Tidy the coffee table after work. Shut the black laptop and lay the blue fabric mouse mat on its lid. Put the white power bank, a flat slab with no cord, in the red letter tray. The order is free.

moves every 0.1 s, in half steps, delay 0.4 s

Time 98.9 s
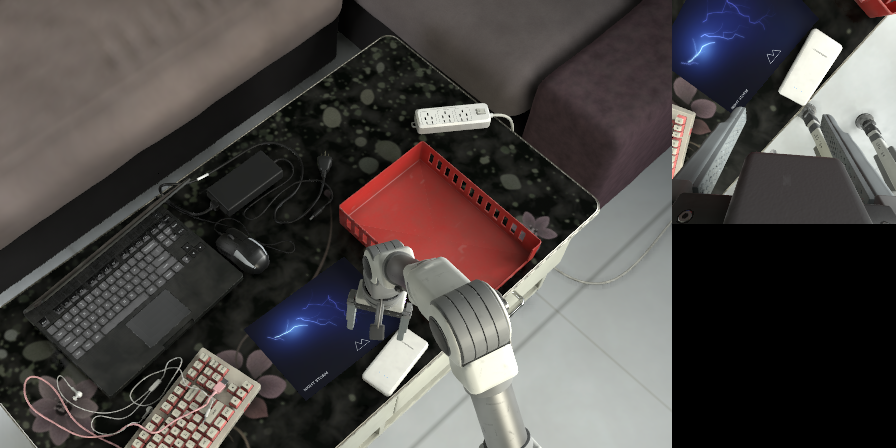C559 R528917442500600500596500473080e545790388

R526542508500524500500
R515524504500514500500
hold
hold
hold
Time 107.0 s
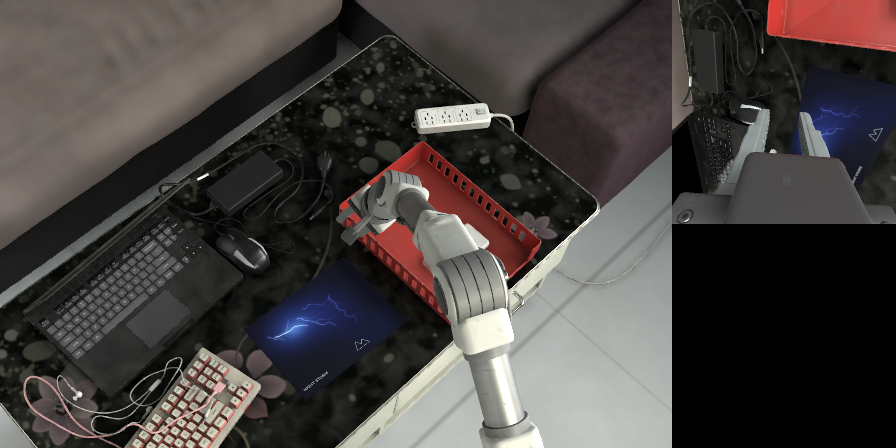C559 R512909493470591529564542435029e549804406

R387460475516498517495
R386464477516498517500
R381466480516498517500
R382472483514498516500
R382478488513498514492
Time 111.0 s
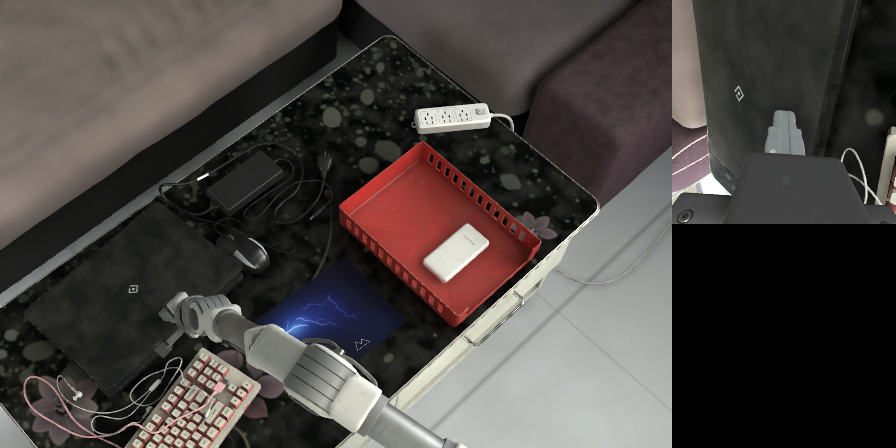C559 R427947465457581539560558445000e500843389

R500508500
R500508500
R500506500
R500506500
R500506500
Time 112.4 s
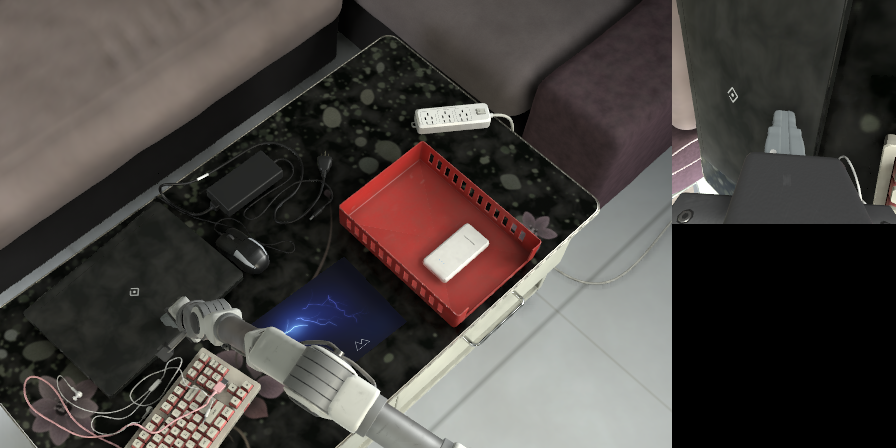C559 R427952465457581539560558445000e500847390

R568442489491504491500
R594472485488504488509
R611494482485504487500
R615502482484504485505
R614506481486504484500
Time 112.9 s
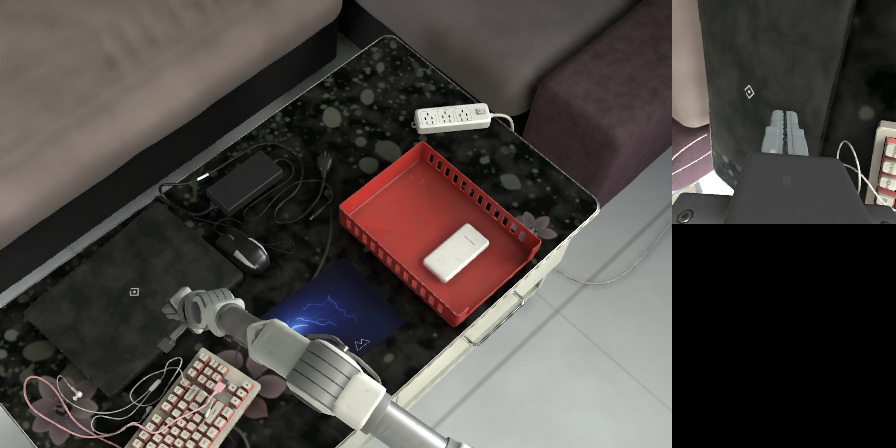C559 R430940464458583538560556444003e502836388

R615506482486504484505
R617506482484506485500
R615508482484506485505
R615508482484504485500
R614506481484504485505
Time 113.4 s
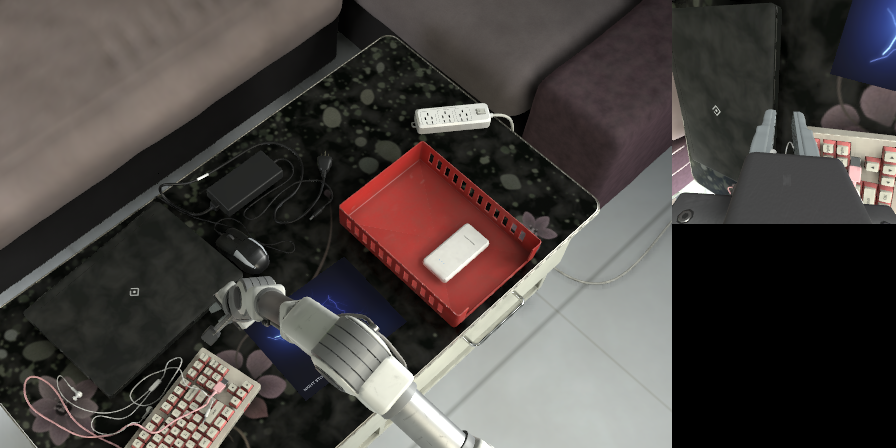C559 R457936460469590530564543436017e510820389

R614504481484504485500
R613506482486506484505
R613508482486504484500
R608514481487504486503
R594528485488504488500
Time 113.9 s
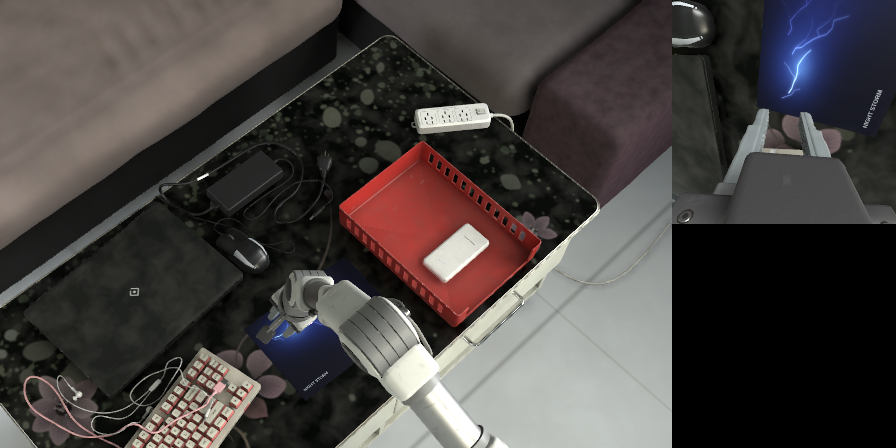C559 R489938454483597517565524428032e521810393

R576544487489504490500
R547560492
R520566495
R506562499
R501548502
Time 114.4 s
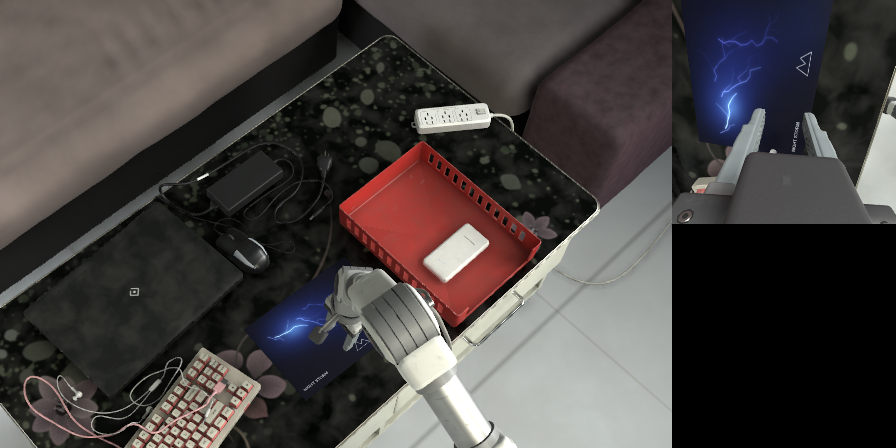C559 R513941450494599508565510424040e526809396

R498526501
R500510500
hold
hold
R500502500
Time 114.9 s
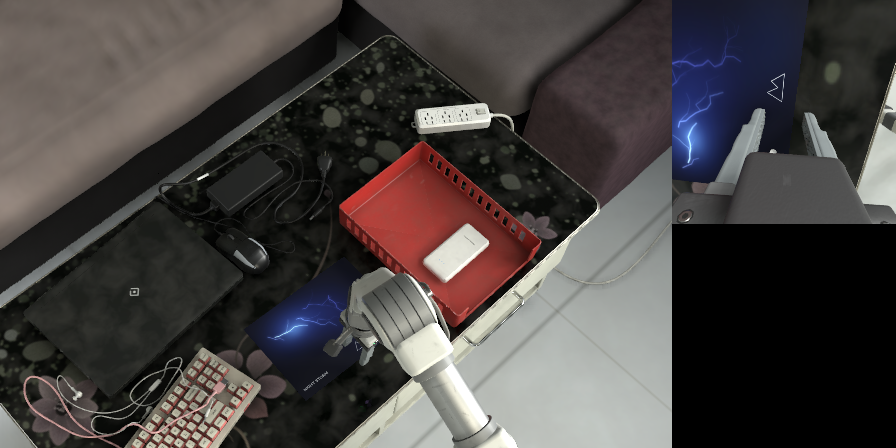C559 R520956449496600504564506423040e526818404

R500506500
R500510500
R498510501
R498512501
R500512500
R500500500
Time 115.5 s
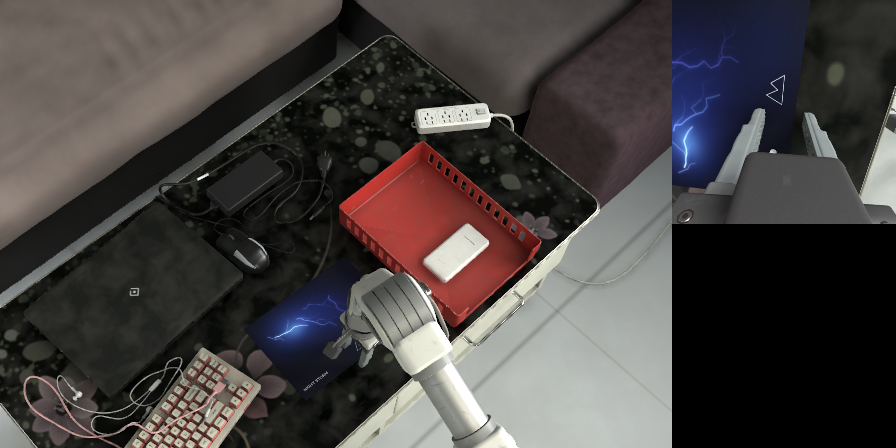C559 R520958449496600505564506423040e526819405

hold
hold
hold
hold
hold
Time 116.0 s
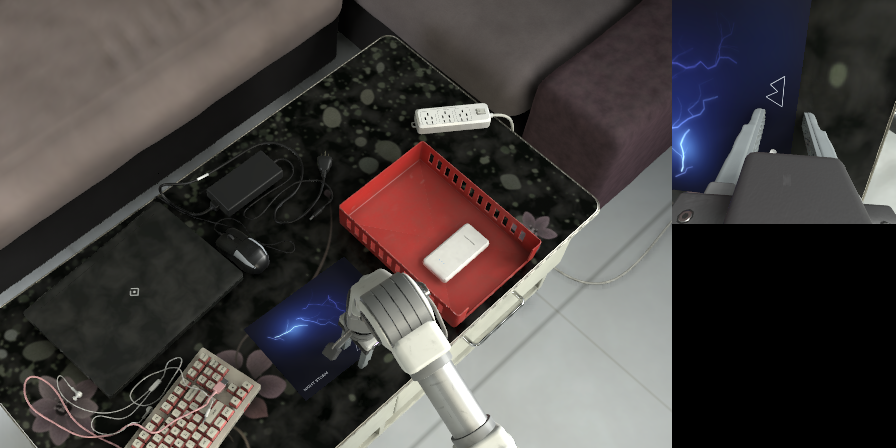C559 R520959449496600504564506423040e526820406

R497504503500500500495
R493506510500500500489
R489508514
R487508515500500500493
R490508511496500495500
R494506505489500490493
R494506505484500485500
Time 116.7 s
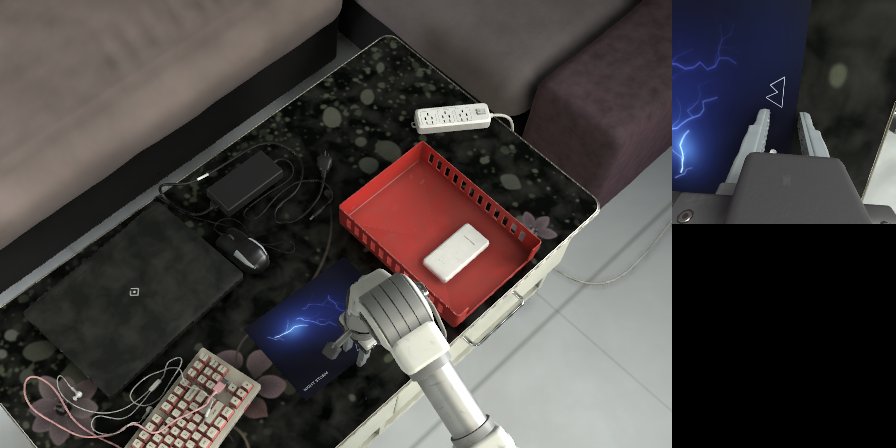C559 R519959450497600504564505423029e526821406

R498506501482500484493
R498506501483500486500
R501508497485500487495
R501510497489500490495
R501510497490500492500
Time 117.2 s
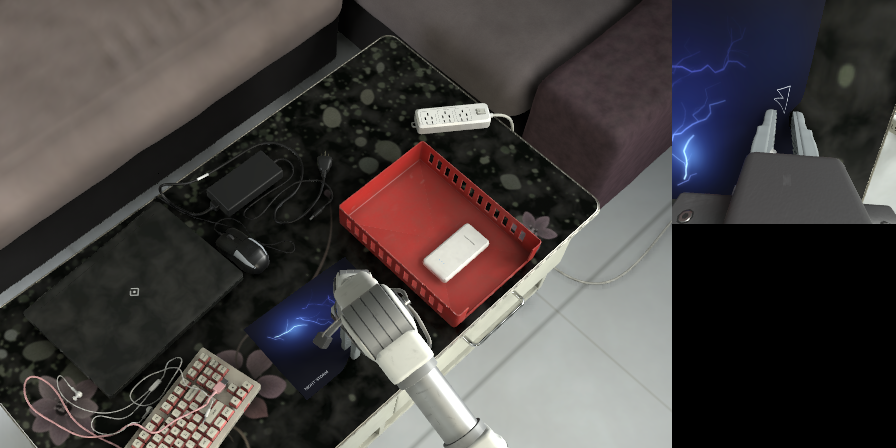C559 R518959452504600496564494423010e520826404

R501510497492500493500
R501510497495500494500
R501510497496500495500
hold
R501512497497502497500
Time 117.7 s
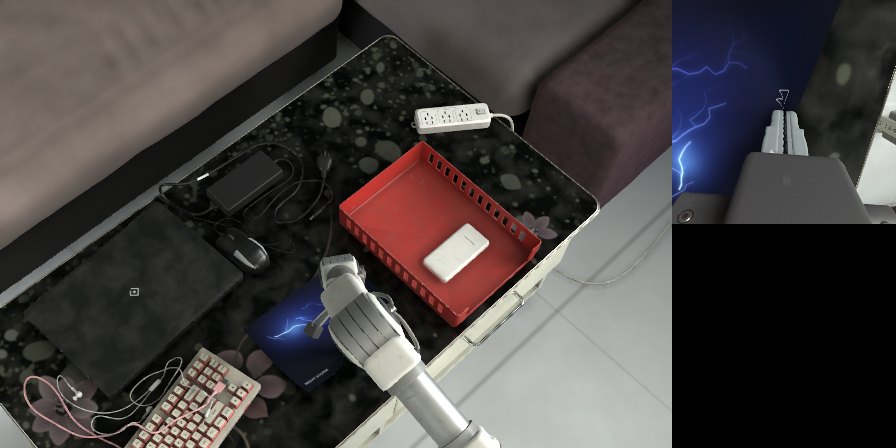C559 R518958452513598485563480425002e516833404

hold
hold
hold
R496490502503500503500
R491466509508500507500
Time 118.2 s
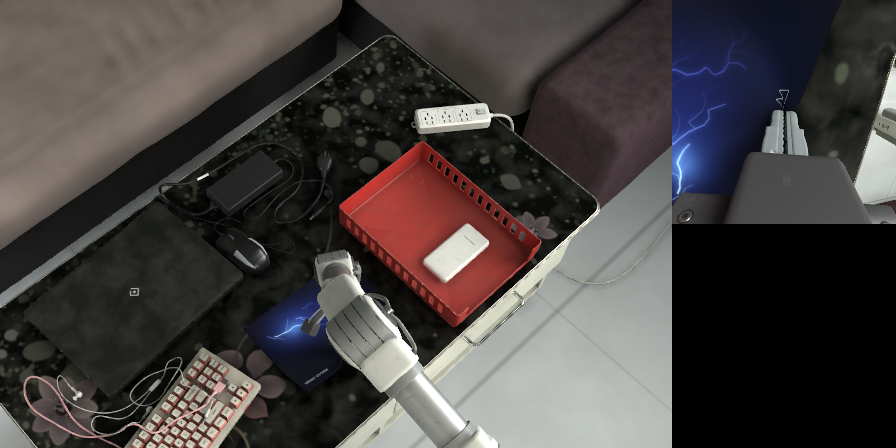C559 R518958452515597482562476425002e515835404

R484434518512500512500
R482416524515500513500
R479406525517500514500
R476402529517500514500
R474402530517500514500
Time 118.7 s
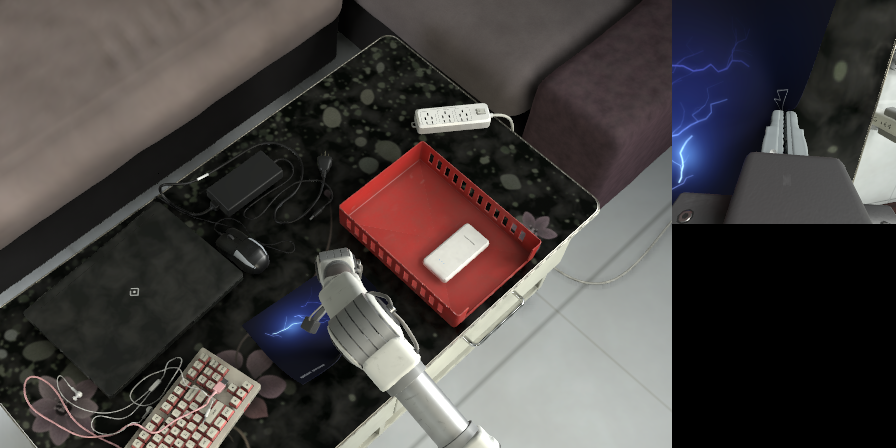C559 R516954453512598485563481424002e516832403

R473404532518498516500
R470404536518498516500
R469404538519500518500
R465406538519500518500
R463408539519500518500
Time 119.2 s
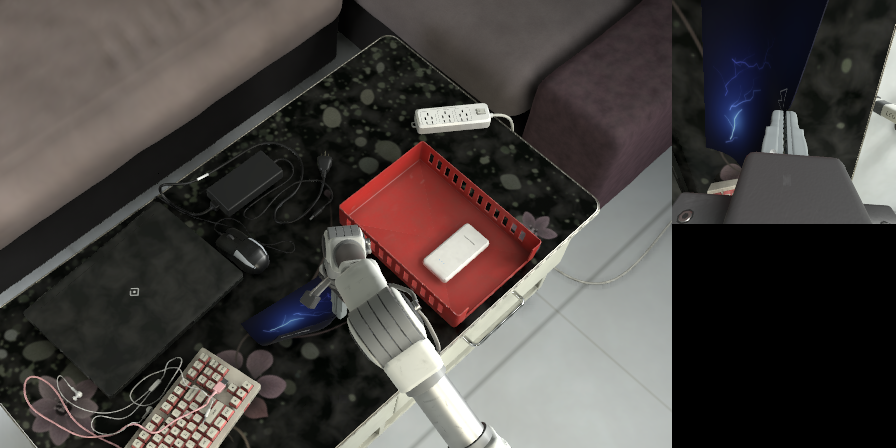C559 R510927461498600502564503423002e523810394

R449414539522498519500
R433424535524498520500
R415444526523498520500
R403464518523498520500
R396482513522498519500
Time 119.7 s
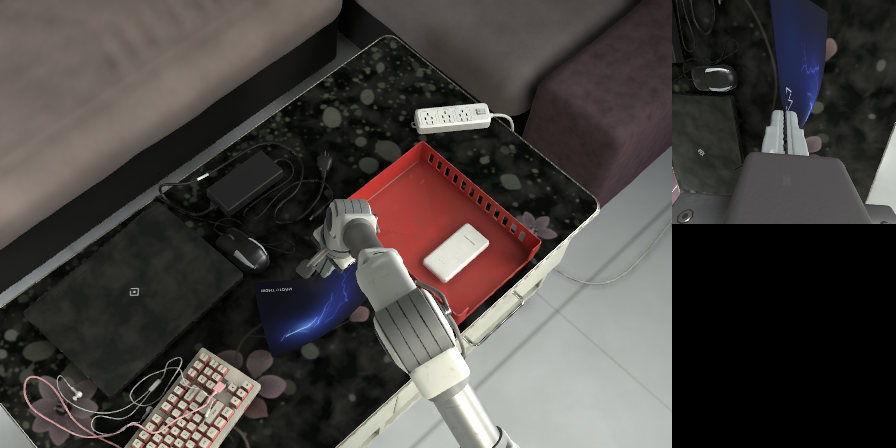C559 R502906470485597518563523426002e529800389

R392494505519498518500
R393504503519498518500
R391504502519496518500
R393504503519496518500
R392502503519498518500
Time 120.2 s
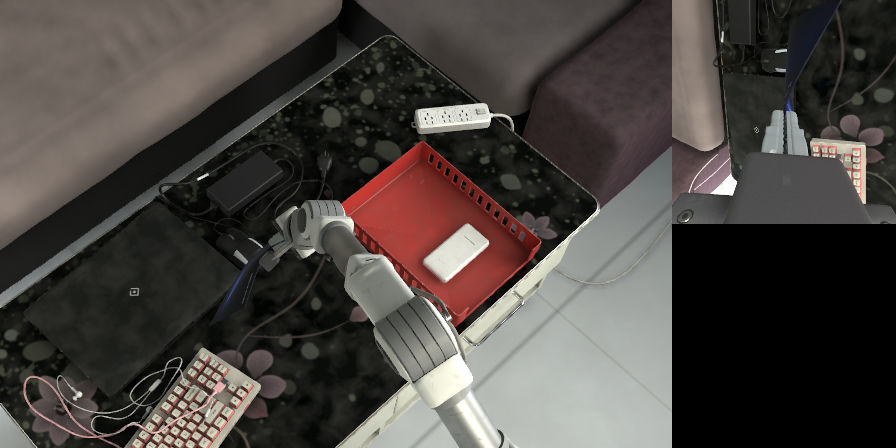C559 R479895475468588536558548434002e529797384

R393504501519498518500
R393504501517498518500
R394504504517498518500
R397502505518498516500
R399504511518496516500
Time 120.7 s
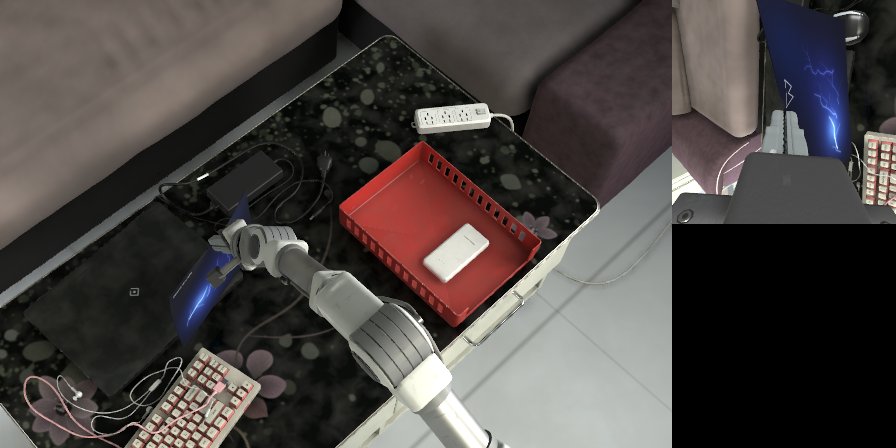C559 R451896476455576548551566444002e521803385

R405506517519498518500
R417510531517500518500
R424514535516498517500
R435516545516498515500
R442518551516500515500
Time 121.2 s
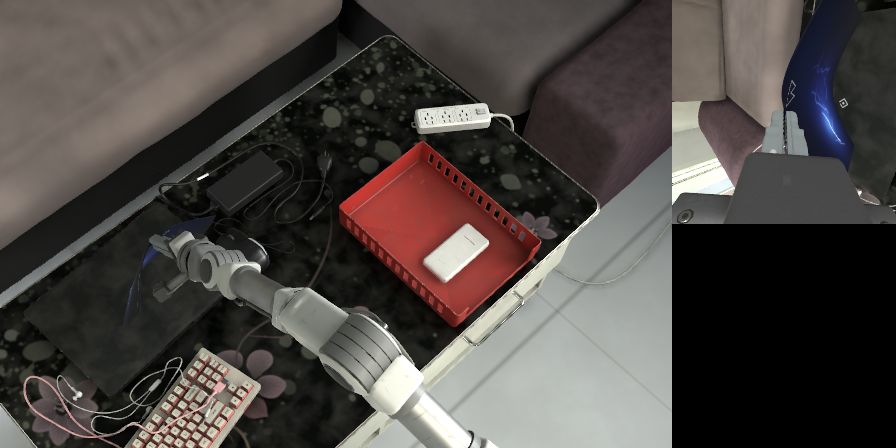C559 R422897479444558558540581458002e511818388

R453522550515500513500
R459528545512500512500
R474536530509500509500
R490542511
R508546498500500500500
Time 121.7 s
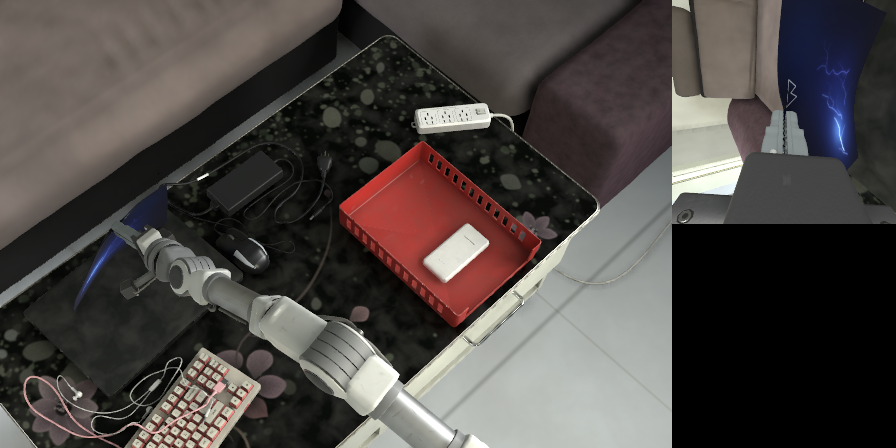C559 R407901488437544564531590468002e506836394

R520546482498500496500
R538540463495500494500
R551534444492498493500
R559536436489498490500
R558550438488500488500
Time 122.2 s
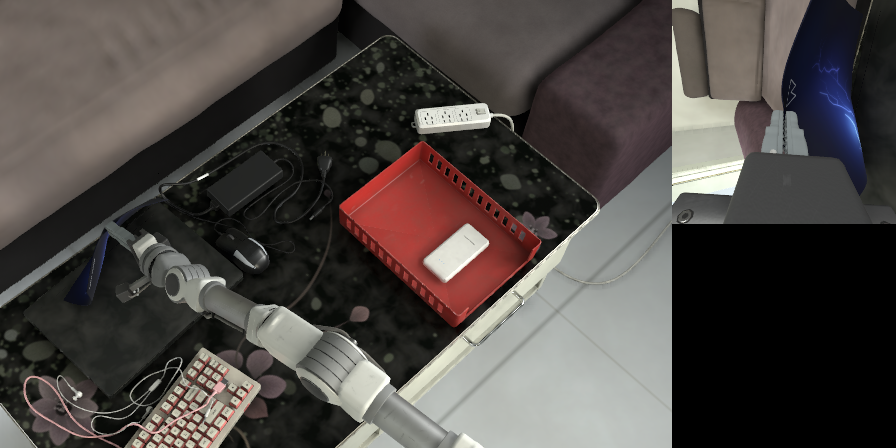C559 R404911492436539566527592472002e505854398

R556564444488500488500
R551572453488500488500
R543576460488500488500
R534576464488500488500
R528576474489500490500
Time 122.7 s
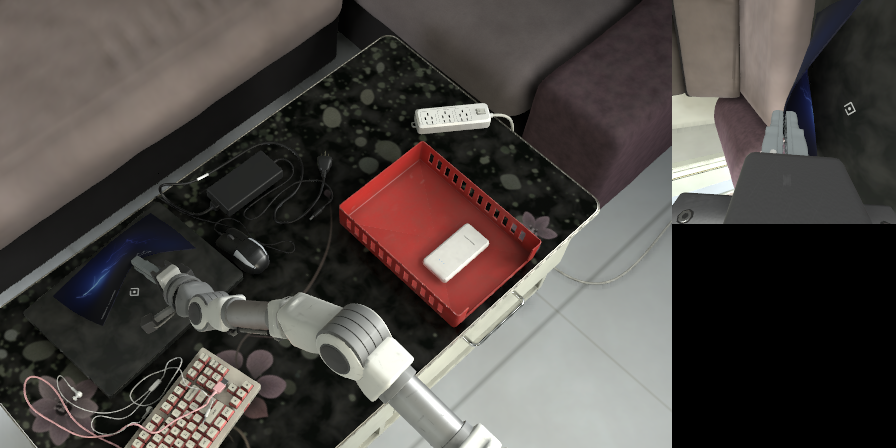C559 R417922478439549562534587465002e512838402

R521570479489500490500
R517560484491500491500
R510542489493500494500
R506526495
hold
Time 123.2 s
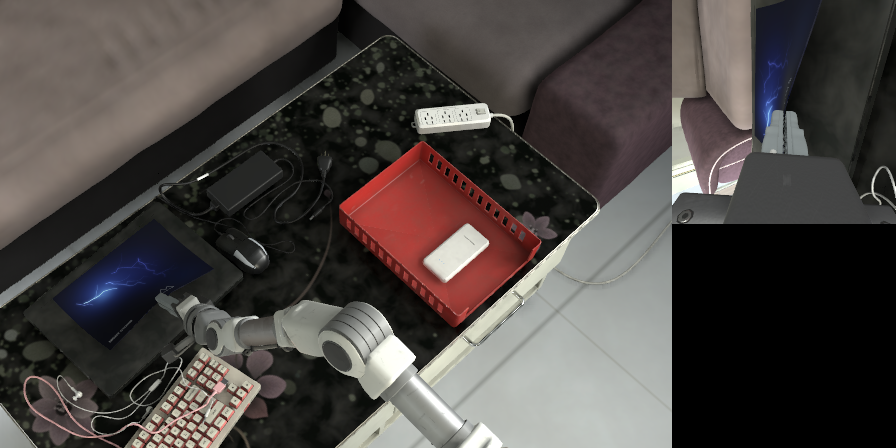C559 R426941469444560557542580457002e513839404

R502502499499500498500
hold
hold
hold
hold
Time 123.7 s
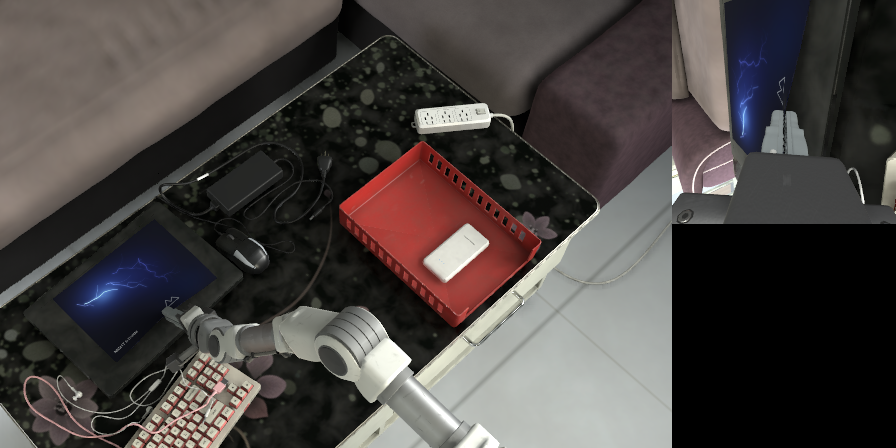C559 R428949467446564555545577454002e511844404

R500500500500500500524
hold
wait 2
R501498497500500500509
R510484489
R525470473500500500519
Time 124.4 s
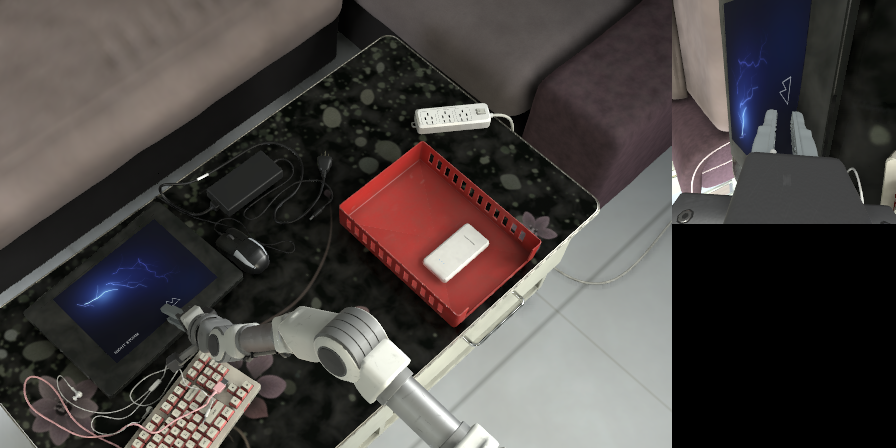C559 R428948467446565554545576454022e511843403

R531436471
R529414471500500500523
R526404475
R523406478499500498513
R518426483
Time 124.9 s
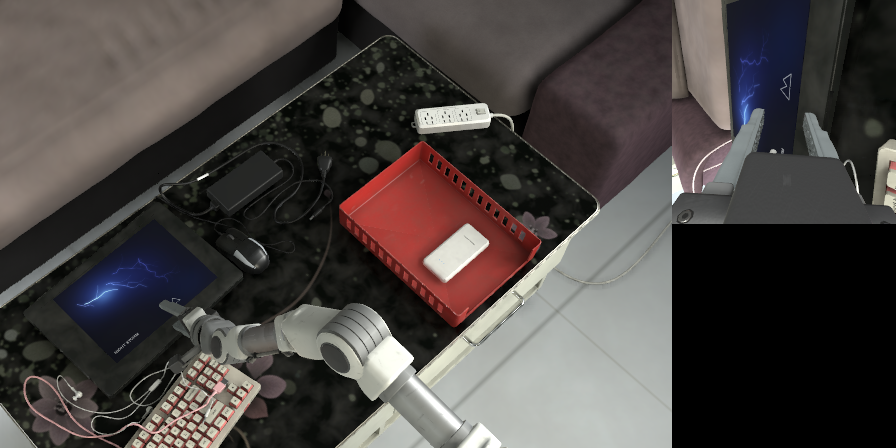C559 R430945464446564555545577454049e513839403

R511446486
R507472492
hold
hold
hold
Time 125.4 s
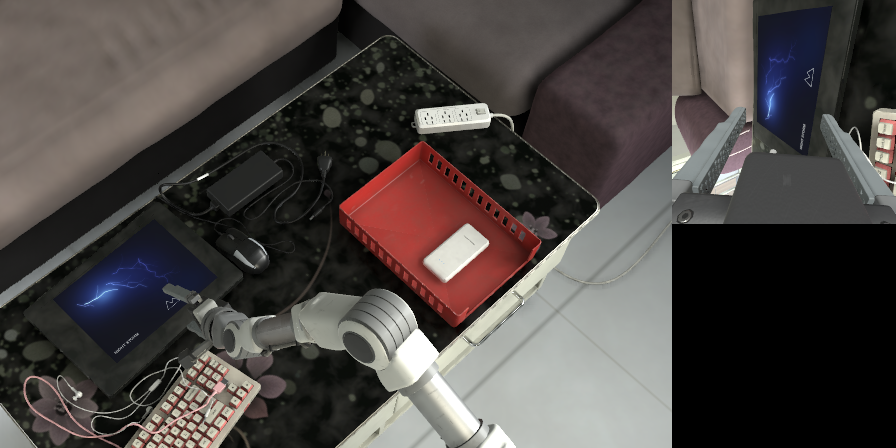C559 R437923458446564555545577454080e519817397

hold
hold
hold
hold
hold
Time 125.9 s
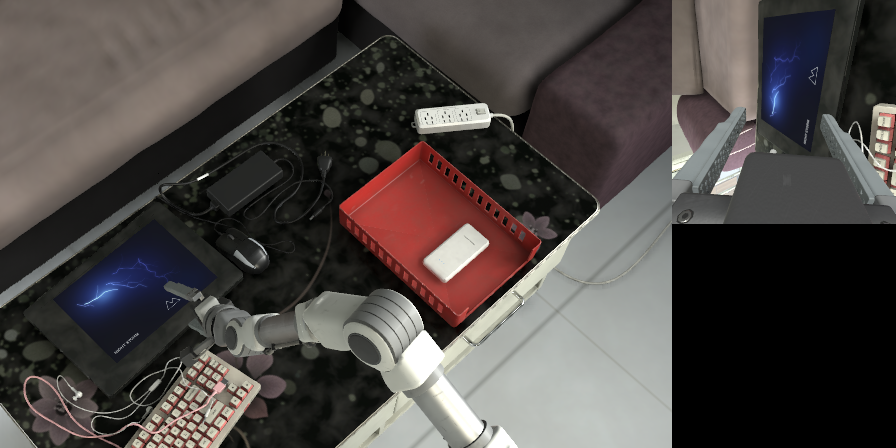C559 R438920457447565554545576454080e520814396

hold
hold
hold
hold
hold
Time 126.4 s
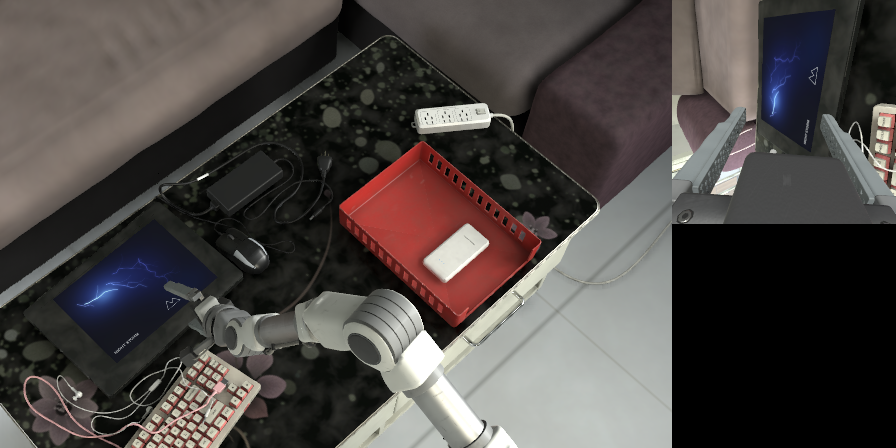C559 R438920457447565555545576454080e520814396

done
